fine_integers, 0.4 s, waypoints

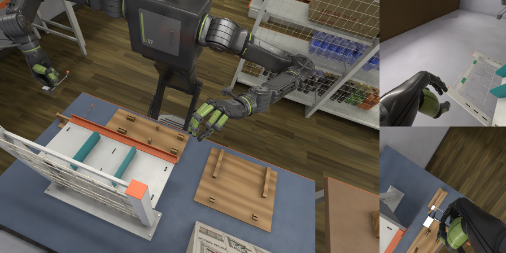R 383 -298 1026, 14 82 -56, 5 -57 -82, 0, tips 17 38 106, 19 52 108, 7 45 63, -10 43 56, -22 41 51. L 457 282 1200, 83 -30 -48, -27 53 -80, 22, tips 15 -28 124, 24 -65 126, 6 -65 125, -10 -40 66, -21 -39 59. Base. Camera 734 313 1632, -55 -11 -83, -36 93 11
38256,-29818,102557,-21697,299,-1804,0,1749,3765,10641,1894,5234,10825,664,4521,6274,-1001,4321,5569,-2180,4137,5123,45730,28211,119975,-8590,20247,-8881,2153,1465,-2849,12437,2373,-6503,12560,615,-6501,12492,-956,-4003,6556,-2142,-3880,5947,0,0,0

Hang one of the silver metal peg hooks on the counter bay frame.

39035,-27859,107480,-21801,488,-1816,0,1759,4169,10439,1994,4717,10537,663,4453,6262,-1014,4351,5541,-2115,4059,5139,45728,28206,119987,-8594,20246,-8888,2166,1461,-2810,12438,2361,-6521,12546,616,-6531,12491,-958,-4018,6511,-2125,-3879,5952,-1,2,1
